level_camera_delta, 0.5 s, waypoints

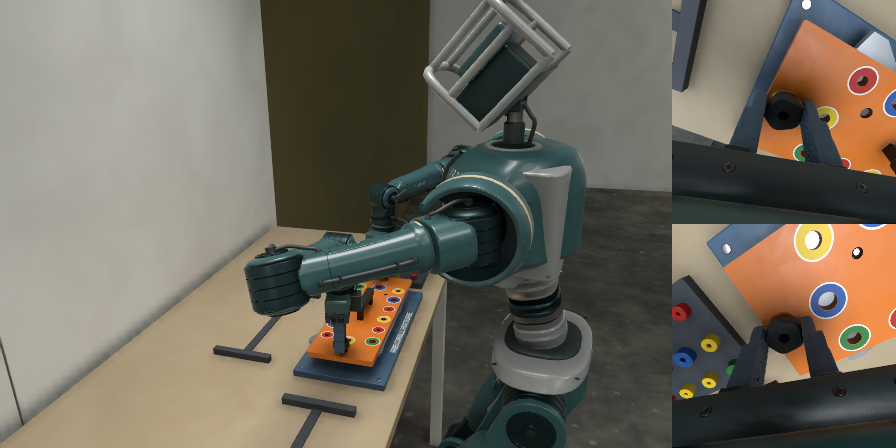R 107 617 1350, 0 100 -1, -58 -1 -81, 32. L -13 617 1006, -1 100 0, 9 0 100, 33. Base. Camera 699, -1 34 94, 100 4 0

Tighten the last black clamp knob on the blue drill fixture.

R499499501500626499487 L501500500499625499485 B500500500
